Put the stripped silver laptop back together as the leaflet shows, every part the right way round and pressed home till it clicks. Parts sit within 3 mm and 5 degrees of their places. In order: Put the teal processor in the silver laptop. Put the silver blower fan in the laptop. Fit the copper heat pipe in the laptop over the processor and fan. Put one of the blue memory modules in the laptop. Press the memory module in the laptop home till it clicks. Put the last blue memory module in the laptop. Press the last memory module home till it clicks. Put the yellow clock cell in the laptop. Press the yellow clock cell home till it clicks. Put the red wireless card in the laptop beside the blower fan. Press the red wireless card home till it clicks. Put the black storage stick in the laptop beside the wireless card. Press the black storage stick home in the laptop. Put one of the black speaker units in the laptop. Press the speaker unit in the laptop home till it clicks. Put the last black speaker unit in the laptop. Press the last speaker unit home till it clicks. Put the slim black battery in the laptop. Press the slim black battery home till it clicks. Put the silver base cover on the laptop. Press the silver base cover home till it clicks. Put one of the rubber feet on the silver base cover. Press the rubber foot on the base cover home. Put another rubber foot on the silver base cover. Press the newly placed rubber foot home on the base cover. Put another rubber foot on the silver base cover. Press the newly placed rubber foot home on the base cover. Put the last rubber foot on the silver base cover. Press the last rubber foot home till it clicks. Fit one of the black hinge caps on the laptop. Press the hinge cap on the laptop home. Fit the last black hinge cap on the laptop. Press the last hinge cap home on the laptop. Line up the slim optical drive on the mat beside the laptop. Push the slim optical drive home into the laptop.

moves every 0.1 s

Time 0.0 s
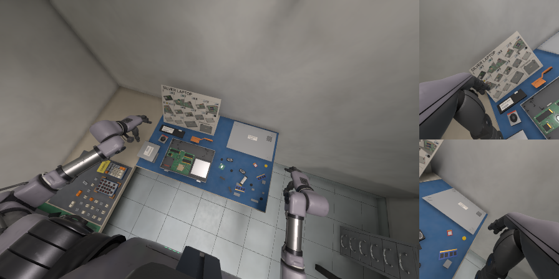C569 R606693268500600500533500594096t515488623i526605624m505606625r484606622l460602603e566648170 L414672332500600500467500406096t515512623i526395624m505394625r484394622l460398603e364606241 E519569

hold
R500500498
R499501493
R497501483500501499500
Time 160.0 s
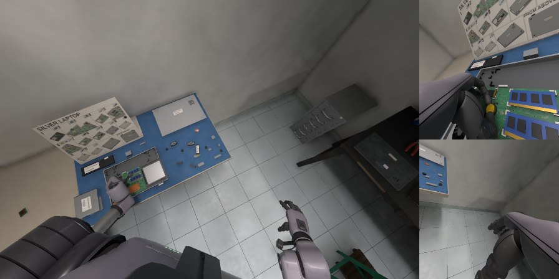C569 R581682226500600500532500595096t515488623i526605624m505606625r484606622l460602603e560618124 L365723267498600503594503465007t516471607i522442609m505457568r488459559l473461554e382625192 E519569

Lt500502501
Lt500504501i500495501
Lt500507501i501491501m500500502r500501502l500500502
Li501490501m500500504r500501504l500501503
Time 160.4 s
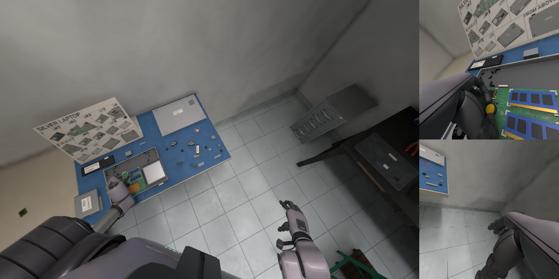C569 R581682226500600500532500595096t515488623i526605624m505606625r484606622l460602603e560618124 L365723267498600503594503465015t516476607i523435610m505457569r489460560l473461555e382625192 E519569

Lt500505502i500495500m500500505r500501505l500501504
Lt500500501i500500499r500500504l500501503
Li500501500m500500503r500500503l500500502
Lt500495500i500501500
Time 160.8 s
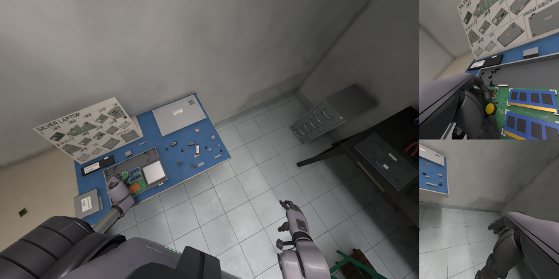C569 R581682226500600500532500595096t515488623i526605624m505606625r484606622l460602603e560618124 L365723266498600503594503465017t516477609i523433609m505457574r489460565l473462559e383626192 E519569

L500499500t500493498i499506498m500500499r500500499
L499498500t501487495i499512494m500500497r500500497l500500498
L499494500t502485494i499514493m500500497
L499491500t500500501i500494503m500500502r500500502l500500501
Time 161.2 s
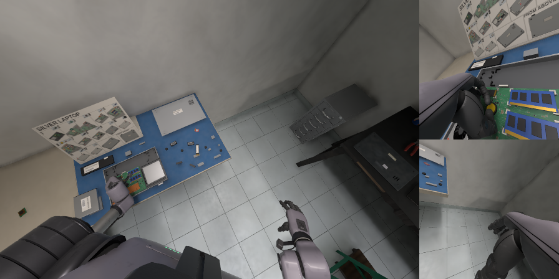C569 R581682225500600500532500595096t515488623i526605624m505606625r484606622l460602603e560618124 L366722266498600503594503465001t516467606i522445604m505457572r489460563l473462557e382625192 E519569

hold
hold
L501500500i500497501
hold
L500500500
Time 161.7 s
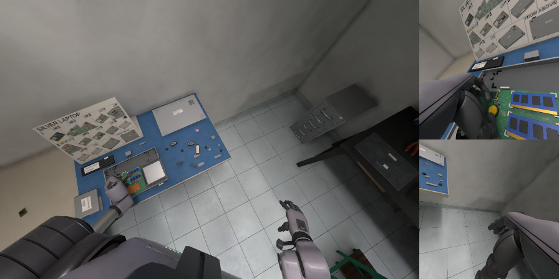C569 R581682226500600500532500595096t515488623i526605624m505606625r484606622l460602603e560618124 L365720266498600503594503465012t515473609i523434610m505457575r489460566l473462559e381624191 E519569

L505500497497500497500
L510499495495500494500
L511500494494500493500
L509502495495500493500
